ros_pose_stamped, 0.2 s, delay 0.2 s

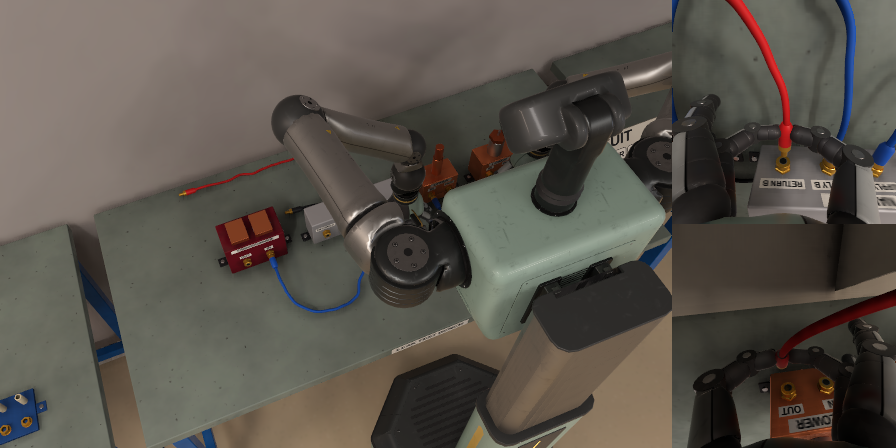R 405 -266 32, 3 11 -99, -2 99 11, 8, tips 0 -16 128, 23 78 145, 0 10 130, -23 78 145. L 403 67 34, 3 0 -100, 0 100 0, 7, tips 0 15 128, 23 -78 145, 0 -10 130, -23 -89 140. Base. Camera -351 479 1372, 52 -16 -84, -36 -93 -4
right_pose: {position: {x: 0.4051, y: -0.2665, z: 0.0318}, orientation: {x: -0.010, y: 0.998, z: 0.054, w: 0.016}}
right_gripper: {position: 0.0082}
right_thumb: {thumb_x: 0.0000, thumb_y: -0.0158, thumb_z: 0.1281}
right_index: {index_x: 0.0230, index_y: 0.0780, index_z: 0.1448}
right_middle: {middle_x: 0.0000, middle_y: 0.0101, middle_z: 0.1298}
right_ring: {ring_x: -0.0230, ring_y: 0.0781, ring_z: 0.1448}
left_pose: {position: {x: 0.4026, y: 0.0674, z: 0.0336}, orientation: {x: 0.002, y: 1.000, z: 0.001, w: 0.016}}
left_gripper: {position: 0.0071}
left_thumb: {thumb_x: 0.0000, thumb_y: 0.0150, thumb_z: 0.1281}
left_index: {index_x: 0.0230, index_y: -0.0776, index_z: 0.1450}
left_middle: {middle_x: 0.0000, middle_y: -0.0098, middle_z: 0.1298}
left_ring: {ring_x: -0.0230, ring_y: -0.0888, ring_z: 0.1401}
base: {forward: 0.0000, left: 0.0000, turn_left: 0.000}

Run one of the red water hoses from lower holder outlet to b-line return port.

right_pose: {position: {x: 0.4050, y: -0.2664, z: 0.0319}, orientation: {x: -0.010, y: 0.998, z: 0.055, w: 0.016}}
right_gripper: {position: 0.0000}
right_thumb: {thumb_x: 0.0000, thumb_y: -0.0035, thumb_z: 0.1210}
right_index: {index_x: 0.0230, index_y: 0.0787, index_z: 0.1445}
right_middle: {middle_x: 0.0000, middle_y: -0.0091, middle_z: 0.1181}
right_ring: {ring_x: -0.0230, ring_y: 0.0785, ring_z: 0.1447}
left_pose: {position: {x: 0.4100, y: 0.0667, z: 0.0341}, orientation: {x: 0.002, y: 1.000, z: 0.000, w: 0.016}}
left_gripper: {position: 0.0000}
left_thumb: {thumb_x: 0.0000, thumb_y: 0.0028, thumb_z: 0.1207}
left_index: {index_x: 0.0230, index_y: -0.0777, index_z: 0.1450}
left_middle: {middle_x: 0.0000, middle_y: 0.0112, middle_z: 0.1156}
left_ring: {ring_x: -0.0230, ring_y: -0.0885, ring_z: 0.1403}
